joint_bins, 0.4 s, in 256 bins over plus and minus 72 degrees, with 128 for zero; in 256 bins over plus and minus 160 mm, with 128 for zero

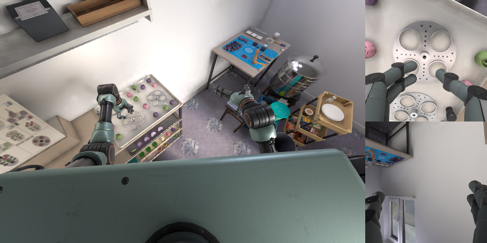R joints -18 19 140 3 -56 -73, 500 -269 1199, 91 0 -42, 0 100 0, 126, tips 0 -75 146, 12 74 147, -12 74 147. L joints 22 12 71 11 -94 -38, 535 334 948, 0 0 -100, -83 55 0, 29, tips 0 24 145, 12 -22 146, -12 -22 147. Torso joints 918. Base. Camera 115 -3 1658, 43 -3 -90, -7 -100 0

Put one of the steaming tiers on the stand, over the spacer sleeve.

128 127 128 128 128 127 255 128 128 128 128 128 128 128 128 128 131 125 109 125 144 126 57 128 128 128 128 128 128 128 128 128 128 128 128 128
